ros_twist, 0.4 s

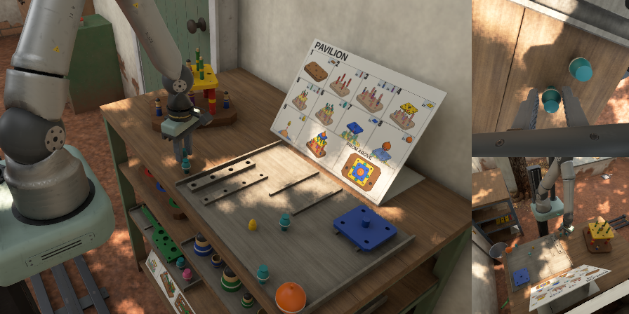R 387 83 887, 0 1 -100, -91 -42 0, 30. Base. Camera -2 -743 1533, 46 67 -59, 83 -56 0

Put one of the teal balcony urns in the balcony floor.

twist: {linear: {x: 0.000, y: 0.000, z: 0.001}, angular: {x: 0.00, y: 0.00, z: 0.00}}
gripper: {position: 0.022}
cmd_vel: {linear: {x: 0.000, y: 0.000}, angular: {z: 0.000}}
